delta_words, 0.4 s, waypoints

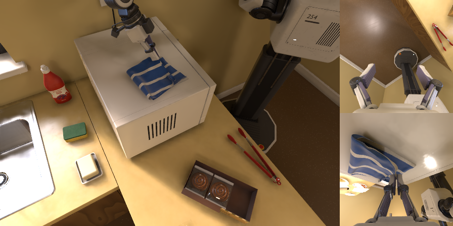R -35 505 575, 45 89 -11, 23 0 97, 3. L 767 444 275, 0 100 0, -96 0 27, 96. Camera 844, 3 84 55, 100 -4 0

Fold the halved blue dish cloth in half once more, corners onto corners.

R left 2 up 1 open 1 L right 0 tipaway 0
